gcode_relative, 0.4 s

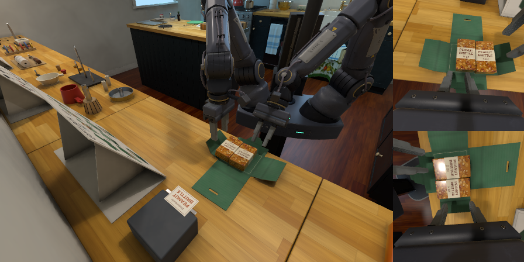R 446 -253 964, 3 6 -100, 94 -35 0, 52. L 408 -117 926, 57 -24 -79, -37 -93 2, 30. Base. Camera 951 -159 1374, -74 -26 -62, -31 95 -3

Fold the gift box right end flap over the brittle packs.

T1 G91 G1 X-0.5 Y30.3 Z-4.9 A-3.0 B1.2 C-0.1 S109.5
T2 G91 G1 X-9.5 Y4.5 Z-29.9 A-0.1 B-2.7 C0.3 S29.5
